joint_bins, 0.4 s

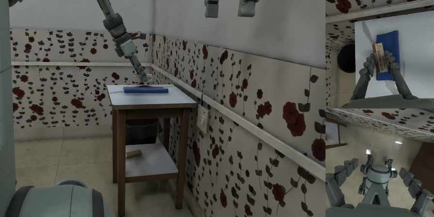R joints 114 13 -88 89 -67 97 -101, 479 54 777, 0 0 -100, 0 -100 0, 116. L joints -38 125 -40 70 36 36 95, 464 753 547, 50 6 -86, 12 -99 0, 28. Torso joints 73. Camera 246 -413 761, 25 92 -29, 97 -25 5

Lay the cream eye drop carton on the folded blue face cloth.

128 128 128 128 128 128 128 255 123 122 140 138 127 112 119 105 128
